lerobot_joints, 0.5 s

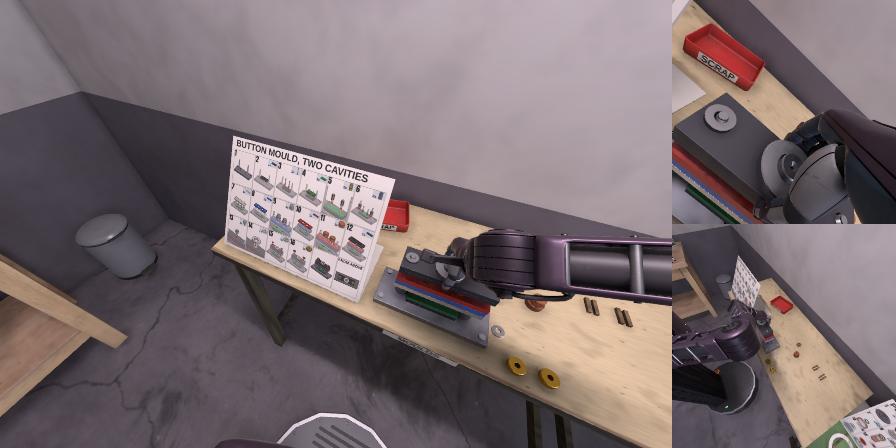R joints 110 34 -119 127 -127 67 -76, 459 -53 143, -1 4 -100, 100 4 -1, 52, tips 13 10 105, 17 74 107, 2 74 106, -10 74 102, -23 73 92. Torso joints 677. Base. Camera 124 33 559, 63 30 -72, 43 -90 0
{"j1.pos": 109.8, "j2.pos": 33.7, "j3.pos": -119.3, "j4.pos": 127.3, "j5.pos": -127.2, "j6.pos": 67.4, "j7.pos": -76.4, "grip.pos": 64, "thumb_x.pos": 12.8, "thumb_y.pos": 9.8, "thumb_z.pos": 104.6, "index_x.pos": 17.4, "index_y.pos": 74.3, "index_z.pos": 106.9, "middle_x.pos": 2.3, "middle_y.pos": 73.6, "middle_z.pos": 105.9, "ring_x.pos": -10.1, "ring_y.pos": 73.6, "ring_z.pos": 101.9, "little_x.pos": -23.0, "little_y.pos": 73.1, "little_z.pos": 92.3, "t1.pos": 676.6, "forward.pos": 0.0, "left.pos": 0.0, "turn_left.pos": 0.0}

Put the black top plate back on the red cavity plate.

{"j1.pos": 109.3, "j2.pos": 33.8, "j3.pos": -119.5, "j4.pos": 127.5, "j5.pos": -128.0, "j6.pos": 67.6, "j7.pos": -75.8, "grip.pos": 45, "thumb_x.pos": 13.8, "thumb_y.pos": 49.5, "thumb_z.pos": 91.5, "index_x.pos": 17.3, "index_y.pos": 59.7, "index_z.pos": 106.2, "middle_x.pos": 2.8, "middle_y.pos": 53.8, "middle_z.pos": 102.2, "ring_x.pos": -9.5, "ring_y.pos": 66.6, "ring_z.pos": 101.5, "little_x.pos": -23.0, "little_y.pos": 72.7, "little_z.pos": 92.5, "t1.pos": 676.8, "forward.pos": -0.2, "left.pos": -0.1, "turn_left.pos": 0.0}
